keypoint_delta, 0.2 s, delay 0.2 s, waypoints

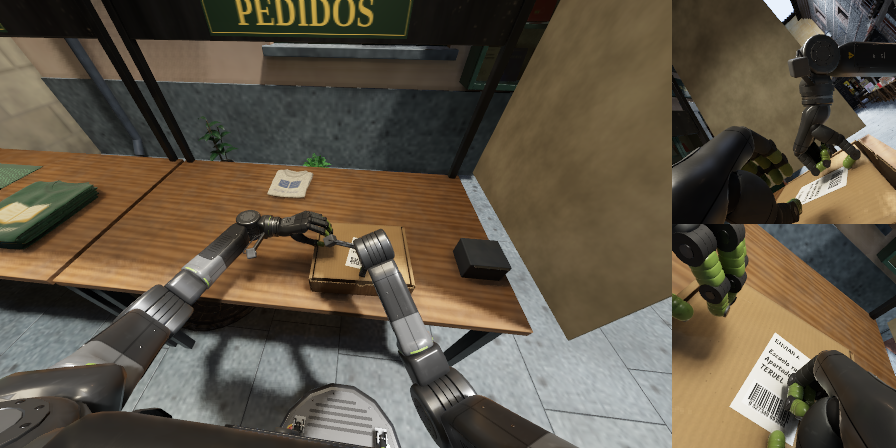R 88 576 391, -2 100 -3, 26 4 97, 8, tips 17 16 107, 20 35 72, 6 43 74, -10 40 66, -21 39 60. L -34 515 432, 78 62 -4, -62 78 1, 24, tips 15 -28 125, 21 -67 125, 4 -67 126, -13 -67 122, -27 -70 109. Base. Camera 1463, 0 72 70, 100 0 0

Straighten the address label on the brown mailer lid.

R500504499503500507501499499t500501500i500501501m500500499r500500500l500500500 L531470548463523520453557528t500492500i500508500m500510500r500508500l500508500 B500500500
